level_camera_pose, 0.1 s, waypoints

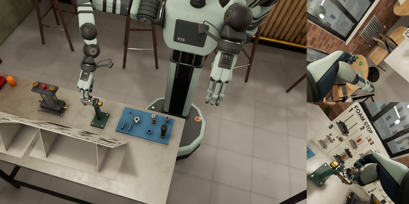R -249 918 671, -7 100 -3, -27 -4 -96, 27, tips 13 20 104, 20 59 105, 5 59 105, -8 34 54. L 197 574 454, 0 100 0, 27 0 96, 81, tips 13 10 103, 18 -89 104, 3 -89 105, -11 -90 102. Base. Camera 1126, 4 82 57, 100 -4 0
R438730418493600497473496404027t500500500i500500500m500500500r500500500 L549644364500600500527500596081t500500500i500500500m500500500r500500500 B500500500

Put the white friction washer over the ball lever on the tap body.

R439725418493600497473495404027t500499500i501500500r500500501 L549643364500600500527500596081 B501500500
